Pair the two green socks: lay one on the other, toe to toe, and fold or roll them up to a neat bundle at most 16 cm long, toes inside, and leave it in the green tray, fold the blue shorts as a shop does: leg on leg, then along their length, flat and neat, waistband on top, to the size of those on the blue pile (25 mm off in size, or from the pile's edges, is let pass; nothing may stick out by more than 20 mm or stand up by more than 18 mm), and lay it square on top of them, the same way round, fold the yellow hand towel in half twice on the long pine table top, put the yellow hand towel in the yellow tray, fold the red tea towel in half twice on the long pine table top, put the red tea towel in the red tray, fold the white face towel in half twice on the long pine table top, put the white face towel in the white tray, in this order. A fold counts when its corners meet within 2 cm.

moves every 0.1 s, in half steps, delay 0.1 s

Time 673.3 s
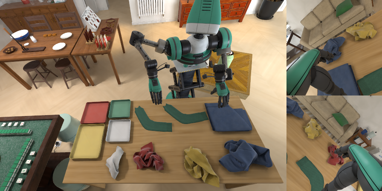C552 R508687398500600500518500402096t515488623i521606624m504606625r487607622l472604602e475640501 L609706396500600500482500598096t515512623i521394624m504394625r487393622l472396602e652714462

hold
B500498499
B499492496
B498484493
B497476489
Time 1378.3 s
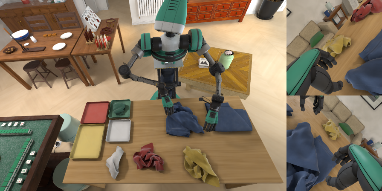C552 R532745401505599484529483406044t515518624i521576625m504576626r488577621l473578609e445692468 L594747366495599487541514590046t515483625i521423625m504423625r487422622l472420609e637707473

L496500529 B515502500
L496500529 B516502500
L497500531 B516502500
L495500532 B516503500
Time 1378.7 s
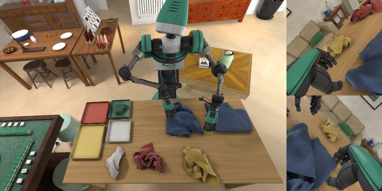C552 R533745395505599484529483406044t515518624i521576625m504576626r488577621l473578609e446692462 L594746366494599487541514590046t515483625i521423625m504423625r487422622l472420609e641709471

L495500532 B516503500
L497498533 B516502500
L496498529 B515502500
L493500528 B514502500
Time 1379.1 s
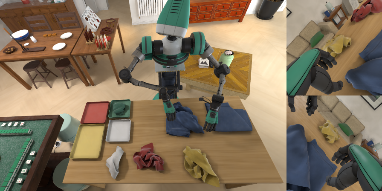C552 R534745388505599484529483406044t515518624i521576625m504576626r488577621l473578609e447692455 L594746366494599487541515590046t515483625i521423625m504423625r487422622l472420609e646709469

L496500525 B513502500
L498500524 B511501500
L497498520 B509501500
L497498516 B508501500
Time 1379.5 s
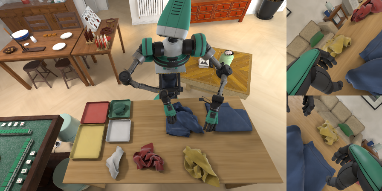C552 R535745382505599484529483406044t515518624i521576625m504576626r488577621l473578609e448692450 L594747366494599487541514590046t515483625i521423625m504423625r487422622l472420609e650709467

L498498511 B506501500
L500500506 B504501500
L500500504
hold
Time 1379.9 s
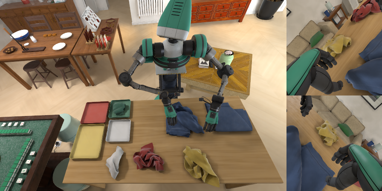C552 R535745380505599484529483406044t515518624i521576625m504576626r488577621l473578609e448692447 L594747366494599487541514590046t515483625i521423625m504423625r487422622l472420609e651709466

hold
hold
hold
hold
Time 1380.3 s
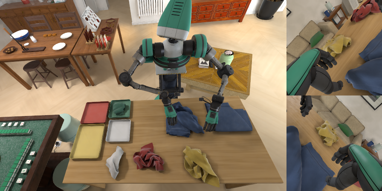C552 R535745380505599484529483406044t515518624i521576625m504576626r488577621l473578609e448692447 L594747366494599487541514590046t515483625i521423625m504423625r487422622l472420609e651709466

R499504496502502499500t500495500i500505500m500505500r500505500l500505500 L493500498t500505500i500495500m500495500r500495500l500495500
R495508491503502501500 L482500496502498499500t500507500i500493500m500493500r500493500l501496501
R491516482507506502500 L464502490504496499500
R487524471510508503500l500502500 L449502485506496498500l501498500
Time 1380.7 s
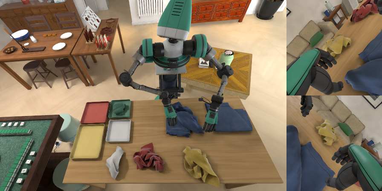C552 R535746379504599485528484405050t515515624i521580625m504580626r488580621l473582609e448692447 L593747366494599488541514590053t515487625i521419625m504419625r487418622l472416609e650710465

R483534461512510504500 L435504480506496498500l500497500
R480538458514512503500 L427504476506494498500
R482534464513512501500 L430506479507494495500
R484528470511510502500 L442504483505496496500
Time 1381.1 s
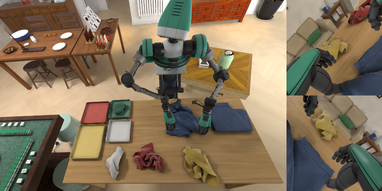C552 R531753372501600493521493403053t515513624i521581625m504581626r488581621l473584609e453693444 L580748362496600492538509592060t515490625i521416625m504416625r487415622l473413609e640713456

R490518478507506502500 L459502488504498499500
R495510487504504500500 L476500492502498499500
L489500498
hold
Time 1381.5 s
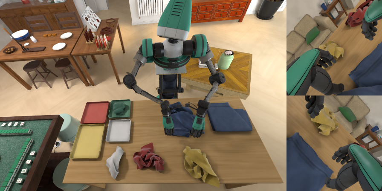C552 R529757367501600500516500401053t515513624i521581625m504581626r488581621l473584609e457694442 L570749359498600495536505593060t515490625i521416625m504416625r487415622l473413610e631713451

hold
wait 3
R499500498
L501500497
hold
